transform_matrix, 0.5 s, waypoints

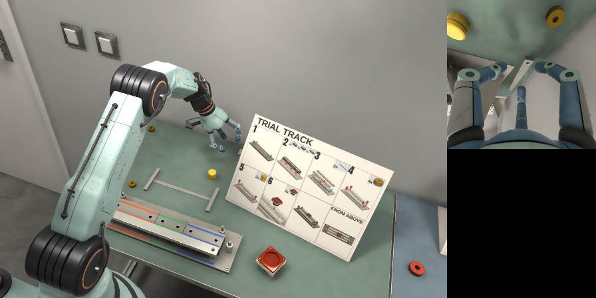R 644 -118 84, 15 -47 -87, 95 -16 25, 54, tips 0 -37 147, 30 17 146, -30 17 146. Base. Camera -270 -376 1011, 67 20 -71, 34 -94 6
matrix: 0.259 0.955 0.145 0.644 0.865 -0.163 -0.474 -0.118 -0.429 0.249 -0.868 0.084; gripper: 0.054; thumb: 0.000 -0.037 0.147; index: 0.030 0.017 0.146; middle: -0.030 0.017 0.146
base: 0.000 0.000 0.000

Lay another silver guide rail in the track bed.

matrix: 0.260 0.954 0.148 0.662 0.865 -0.162 -0.475 -0.152 -0.429 0.252 -0.867 0.074; gripper: 0.034; thumb: 0.000 -0.028 0.145; index: 0.023 0.014 0.145; middle: -0.023 0.014 0.145
